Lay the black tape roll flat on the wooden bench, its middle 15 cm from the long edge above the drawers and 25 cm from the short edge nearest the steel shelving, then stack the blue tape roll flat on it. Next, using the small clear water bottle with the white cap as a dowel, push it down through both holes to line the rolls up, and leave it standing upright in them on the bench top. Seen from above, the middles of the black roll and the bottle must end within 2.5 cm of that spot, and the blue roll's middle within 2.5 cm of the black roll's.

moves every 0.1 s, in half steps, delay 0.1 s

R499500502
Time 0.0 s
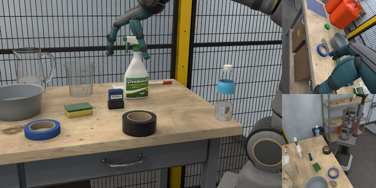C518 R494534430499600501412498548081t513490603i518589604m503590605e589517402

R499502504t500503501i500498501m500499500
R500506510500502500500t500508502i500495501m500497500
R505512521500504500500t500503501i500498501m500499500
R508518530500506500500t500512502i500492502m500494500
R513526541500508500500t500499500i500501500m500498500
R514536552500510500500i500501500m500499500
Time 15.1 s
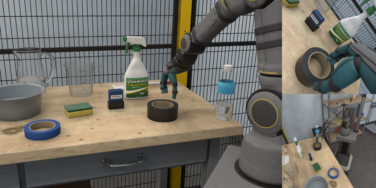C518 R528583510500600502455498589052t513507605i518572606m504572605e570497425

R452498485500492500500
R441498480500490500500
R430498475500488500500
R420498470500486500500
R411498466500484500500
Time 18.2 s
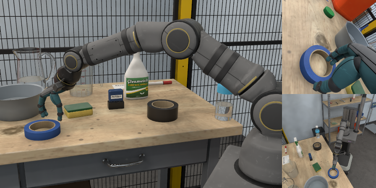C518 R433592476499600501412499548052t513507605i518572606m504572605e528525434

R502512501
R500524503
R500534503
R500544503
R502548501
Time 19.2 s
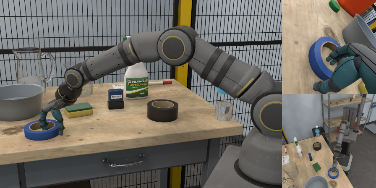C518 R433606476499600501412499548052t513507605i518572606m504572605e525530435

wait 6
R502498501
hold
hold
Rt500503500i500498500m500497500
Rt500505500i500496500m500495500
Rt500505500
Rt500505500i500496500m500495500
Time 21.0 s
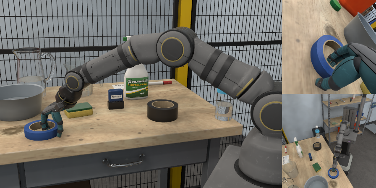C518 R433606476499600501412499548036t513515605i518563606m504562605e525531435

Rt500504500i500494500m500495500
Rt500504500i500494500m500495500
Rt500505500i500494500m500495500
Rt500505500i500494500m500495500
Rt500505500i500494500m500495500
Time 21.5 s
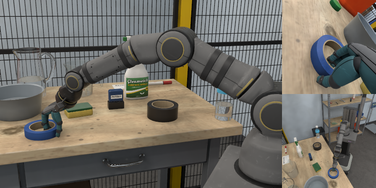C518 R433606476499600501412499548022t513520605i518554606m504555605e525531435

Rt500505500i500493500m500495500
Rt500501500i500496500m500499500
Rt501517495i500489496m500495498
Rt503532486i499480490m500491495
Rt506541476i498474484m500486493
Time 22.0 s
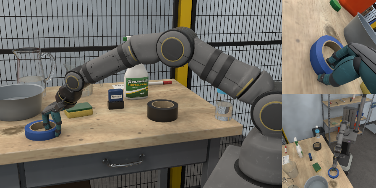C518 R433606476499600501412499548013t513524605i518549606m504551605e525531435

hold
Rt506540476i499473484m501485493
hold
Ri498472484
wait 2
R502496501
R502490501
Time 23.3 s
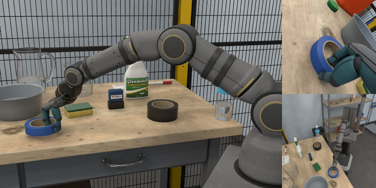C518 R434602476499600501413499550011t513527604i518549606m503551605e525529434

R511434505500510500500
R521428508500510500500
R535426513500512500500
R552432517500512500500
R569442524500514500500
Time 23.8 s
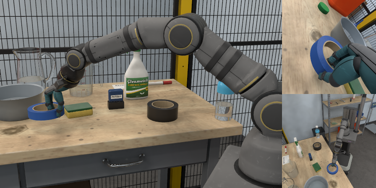C518 R437589477499600501417499556011t513527604i518549606m503551606e529522432

R586462531500514500500t505539477m501484491
R597478537500516500500
R604490540500516500500
R609494541501516498500
R611494540501518498500
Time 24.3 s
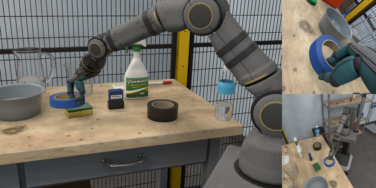C518 R455583484499600501423498564010t513527604i518548605m507551605e539511430

R613496538500518500500
R614496540498518499500
R616498541498518499500
R615498542498518499500
R614500544500518500500
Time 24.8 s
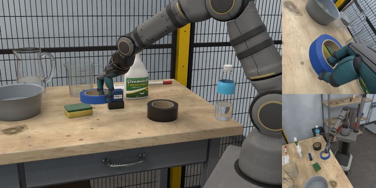C518 R477582491499600501431499573010t513527604i518548605m507551605e551503428

R612500543500516500500
R610500542501516498500
R609498541501516498500
R606498541498516499500
R603498539500516500500
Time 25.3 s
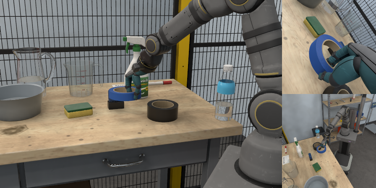C518 R501582500500600502441498581010t513527604i518548605m507551605e563498426

R598498538500516500500
R593498535500514500500
R589500534498514499500t506539477m497483490
R580504532500512500500
R571510528501512498500
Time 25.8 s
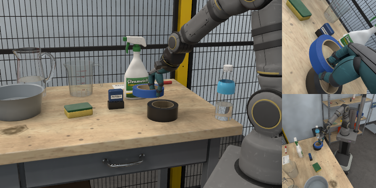C518 R518582506500600501448499586010t514527604i518548605m506551605e568497425

R557520523501510498500
R544530517501510498500
R529536511m499484492
R515536506500506500500
R507530505
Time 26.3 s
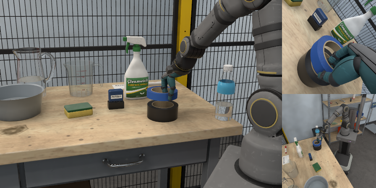C518 R528588510500600502454499589010t516526604i518548605m508550605e569497427

R500520503500504500500
R500512503m496483491
hold
hold
Rm501486492
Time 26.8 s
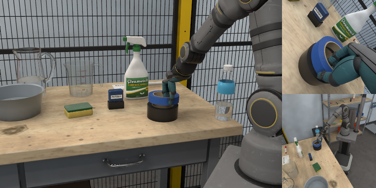C518 R529591510500600502456499590009t518526604i517548605m501548605e568498429

Rt501539477m503489494
hold
Rt498539477
hold
Rt497538477m500488493
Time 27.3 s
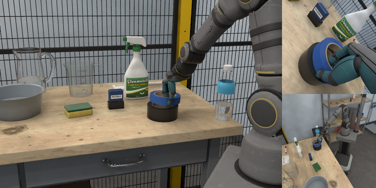C518 R529591510500600502456499590009t519527604i518548605m505548604e568498429

R498500499
R496500499
R493502500
R490504500
R490508500t497538478
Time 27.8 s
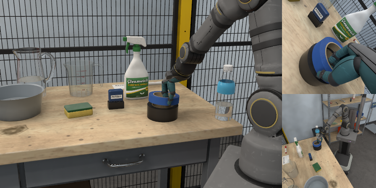C518 R528591510500600502456499590009t518527604i518549606m505549605e567498429

R490510500
R491512499
R493512500
R496512499t500538478m499484492
R497510500
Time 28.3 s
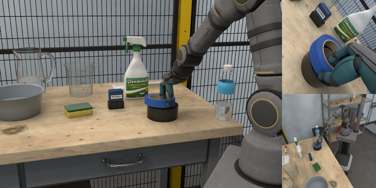C518 R526593510500600502456499590010t513527604i518548605m507551605e566499430

R500508500
Rt506538478i497475485m495482490
R500504500t513537480i497477487m495481490
Rt518536480i498480488m496481489
Rt521536480i498481489
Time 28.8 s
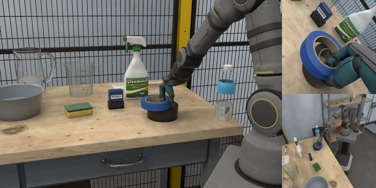C518 R526594510500600502456498590006t498529602i518542604m506552605e566499431

Rt522537479m499480489
Rt523538478
hold
Rt522539477i498479488m500481490
hold
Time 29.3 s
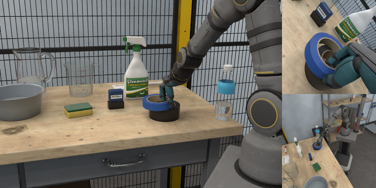C518 R526594510500600502456498590010t506526604i518546605m504550605e566499431

Rt517535481i498480489m500486493
R500498503t514530487i498483492m500489495
R500496500t510526489i498485493m500492496
Rt506523492i498486494m501496498
R500496500t501520493i498486494m501498499
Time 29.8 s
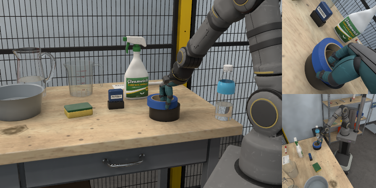C518 R526594510500600502456499590009t519526604i517549606m502546604e566499431

R502496501t498517494i500486494
Rt496515495i499487495m500499500
hold
Rt496514495i499488495
Rt497514496i500487495
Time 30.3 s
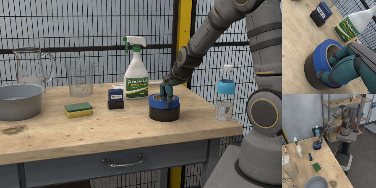C518 R527594510500600502456499590010t518526605i517550606m503547605e566499430

Rm501498499
Rt497514496
Ri499489496
Ri499490496
hold
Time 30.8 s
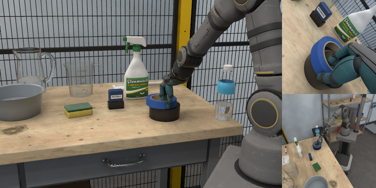C518 R527594510500600502456499590011t515525605i519548606m503549605e566499430

R497500500
hold
hold
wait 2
R502498501
R503496502
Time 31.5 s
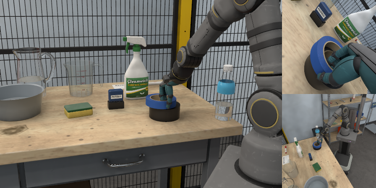C518 R526594510500600502456499590011t515525605i519548606m503549605e566499430

R507496505
R510496507
R511498508
R511498508
R510500507
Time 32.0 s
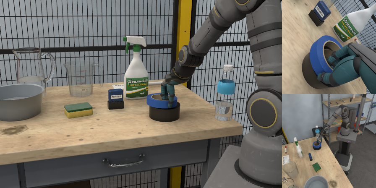C518 R528593511500600502456499590012t514525605i519548606m503550605e567499431

R510500507
R507502505
R505504503
R502506501
hold
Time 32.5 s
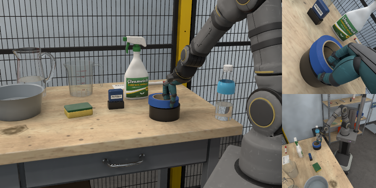C518 R530594512500600502456499590012t514525605i519548606m503550605e567499431

R500506500
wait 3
R500502500t500511497i498493498
Rt500504499i499498499m500499499
Rt500499500i500501500m500501500
Rt500499500i501501500m500501500
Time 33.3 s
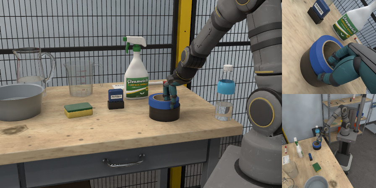C518 R530594512500600502456499590013t514524605i518549606m503551605e567499432

Rt500498500i501502500m500502500
Rt500498500i501502500m500503500
Rt500495500i500507500m500506500
Rt500491499i499513499m500511500
Rt500487499i499517499m500515500
Rt499485500i499518500m500517500
Rt499490500i499512500
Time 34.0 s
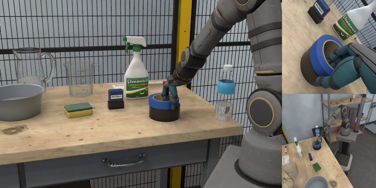C518 R530595512500600502456499590034t513515604i519561605m503562605e567499432

hold
hold
hold
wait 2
R499494502
R499486502
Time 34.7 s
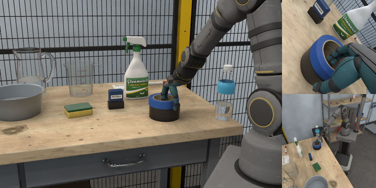C518 R530595512500600502456499590056t512505605i518573605m503574605e567499432

R500474503
R502462501
R503448500
R504436498
R506424499
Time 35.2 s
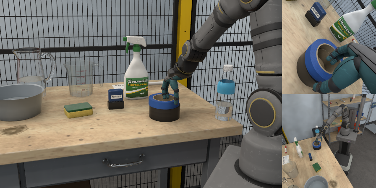C518 R530587512500600502456498590056t512505605i518573605m503574605e569497428

R509416501500502500500
R519410504500506500500
R531406505500508500500t500499500i500501500
R547406506500512500500
R561410507498512499500m500501500
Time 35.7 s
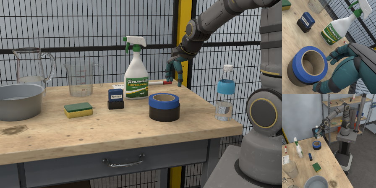C518 R535569512500600502459498591057t512505605i518574605m503574605e575495420

R572412509498514499500t500499500
R581416511498514499500i500501500
R582414512500514500500m500501500
R583416510500514500500t500499500i500501500m500501500
R585424509500514500500i500501500
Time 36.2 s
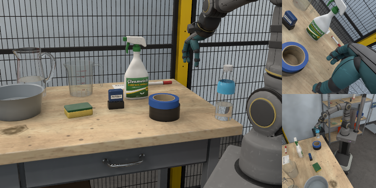C518 R548554514500600502467498594058t512504605i518575605m503575605e579495415

R587436508500512500500t500498500i500501500m500501500
R592456509500512500500i500501500m500501500
R595474508500510500500i500501500m500501500
R589492507498510499500m500501500
R580502508498510499500
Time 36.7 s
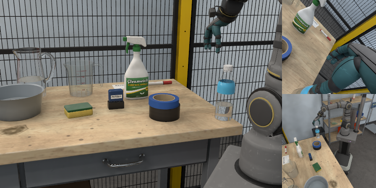C518 R566544515500600502475498597061t512502605i518576605m503576605e582495411

R567508509
R556510508500508500500
R541508507
R528506505
R517504504501502498500
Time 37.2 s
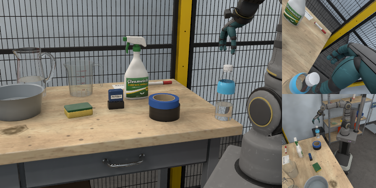C518 R579545516500600501479499598062t512502605i518576605m503576605e582495412

hold
hold
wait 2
R499504502
R500510500t500501500i500499500
R499518502m500499500
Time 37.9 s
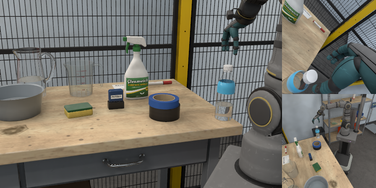C518 R580546516501600502480498598062t512502605i518576605m503576605e582495412

R497526500t501500500m500499500
R496536502t500505500i500497500m500498500
R496542502t501500500i500499500m501500500
R497544500t500505500i500497500m500498500
R497546500t500499500i500501500m500499500
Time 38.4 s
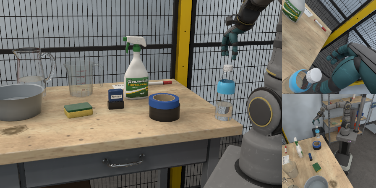C518 R580551517501600502480498598057t513505605i518574605m503575605e582495413

R497544500i500501500
R497540500t500499500i500501500m500499500
R498532499i500499500
R500522500i500499500
hold
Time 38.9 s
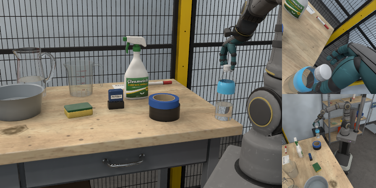C518 R580560516501600502480498598057t513505605i518574605m503574605e582495414

hold
R497502500
hold
hold
hold
Rt500502500i500497500m500497500
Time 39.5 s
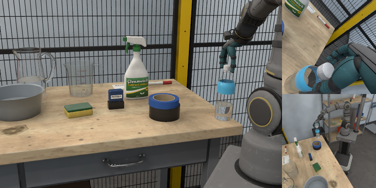C518 R580561516501600502480498598057t513505605i518574605m503574605e582495414

Rt500505500i500495500m500495500
Ri500495500m500495500
Rt500504500i500495500m500495500
Rt500504500i500495500m500495500
Rt500504500i500495500m500495500
Rt500504500i500495500m500495500
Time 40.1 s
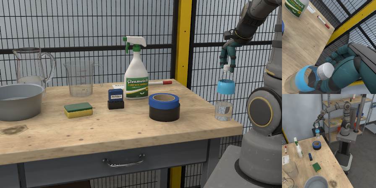C518 R580561516501600502480498598045t513510605i518567605m504567605e582495414

Rt500504500i500495500m500495500
Rt500504500i500495500m500495500
Rt500504500i500495500m500495500
Rt500505500i500495500m500495500
Rt500505500i500495500m500495500
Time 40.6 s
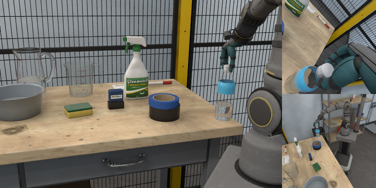C518 R580561516501600502480498598032t513515605i518559605m504560605e582495414

Rt500505500i500495500m500497500
Rt500501500i500499500m500499500
Rt500509498i500496499m500497499
Rt501517496i499491497m500494498
Rt502522494i499487496m500492497
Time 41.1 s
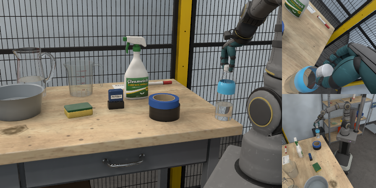C518 R580561516501600502480498598026t513518605i518556605m503557606e582495414

hold
Rt502521494i500486496m500491497
hold
Rm501491497
hold
